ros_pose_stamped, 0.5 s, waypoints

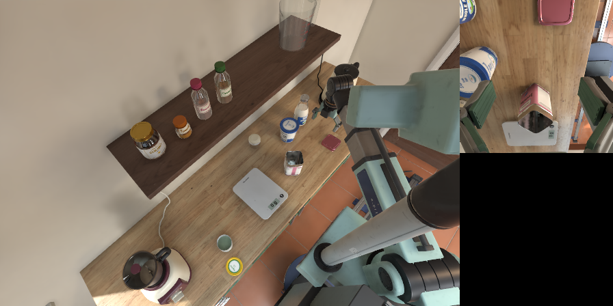R 416 491 199, 0 0 -100, 0 -100 0, 96. Base. Camera -281 266 1060, 30 43 -85, 71 -70 -10
pose: {position: {x: 0.4155, y: 0.4909, z: 0.1995}, orientation: {x: 1.000, y: 0.000, z: 0.000, w: 0.000}}
gripper: {position: 0.0960}
base: {forward: 0.0000, left: 0.0000, turn_left: 0.000}

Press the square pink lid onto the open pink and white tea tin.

pose: {position: {x: 0.4830, y: 0.4420, z: 0.0516}, orientation: {x: 1.000, y: -0.004, z: -0.001, w: 0.000}}
base: {forward: 0.0001, left: 0.0000, turn_left: 0.000}
